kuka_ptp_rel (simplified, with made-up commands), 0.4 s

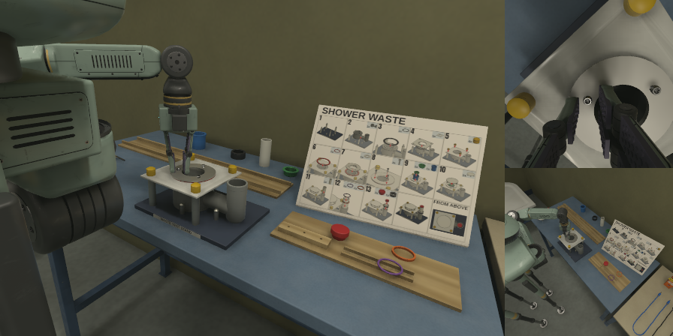R joints -88 111 68 128 60 93 -93, 546 101 970, 0 0 -100, 75 -66 0, 20. Torso joints 618. Base. Camera 40 -398 1252, 81 46 -37, 52 -85 7

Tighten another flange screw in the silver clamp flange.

PTP_REL {A1 0.52, A2 0.76, A3 0.57, A4 -0.58, A5 -0.03, A6 -0.81, A7 -49.08}
